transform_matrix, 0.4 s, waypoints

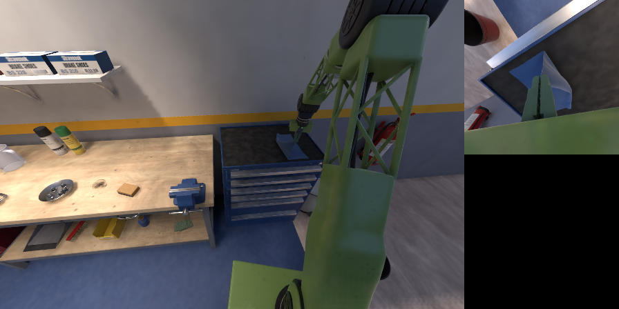R 803 -64 1091, 0 0 -100, 3 100 0, 1. Base. Head 8 42. Camera 23 206 1652, 74 10 -67, 14 -99 0
matrix: -0.999 0.035 0.004 0.803 0.035 0.999 0.002 -0.064 -0.004 0.002 -1.000 1.091; gripper: 0.001
base: 0.000 0.000 0.000
head: 0.138 0.732

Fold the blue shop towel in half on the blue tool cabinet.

matrix: -0.953 0.303 0.004 0.809 0.303 0.953 0.003 -0.118 -0.003 0.004 -1.000 1.064; gripper: 0.000
head: 0.140 0.733
